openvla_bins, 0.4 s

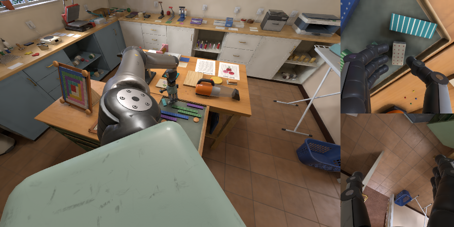R 462 370 72, 0 62 79, -44 -71 55, 126, tips 0 -75 145, 23 74 147, 0 74 147, -23 74 147. L 10 -113 958, 1 64 77, -40 -70 59, 31, tips 0 25 145, 23 -24 147, 0 -24 147, -23 -23 146. Base. Head 64 52. Camera 728, 0 -62 -79

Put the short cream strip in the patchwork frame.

128 128 128 128 128 128 255 128 128 128 128 128 128 128 128 128 128 128 128 128 136 137 128 128 128 63 128 128 128 128 128 128 128 128 128 128 128 128 128 128 128 128 128
